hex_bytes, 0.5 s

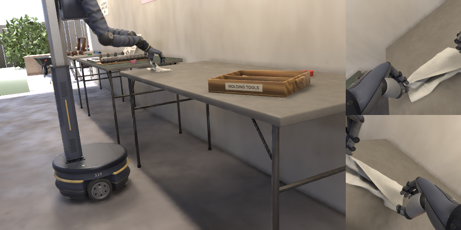R -124 231 2395, 14 98 11, 90 -17 40, 29, tips 15 25 124, 21 69 125, 4 69 125, -13 70 122, -27 72 109. L -191 206 2585, 10 100 -1, -91 8 -40, 0, tips 15 -36 125, 22 -51 126, 4 -51 126, -13 -47 122, -27 -49 109. Base. Camera 1086, -2 25 97, 100 8 0

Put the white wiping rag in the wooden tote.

800800800800800800B268008008008008008008008008008008008008008008008407F8691800800800FF5800800800800800800800800800800800800800800800800800800
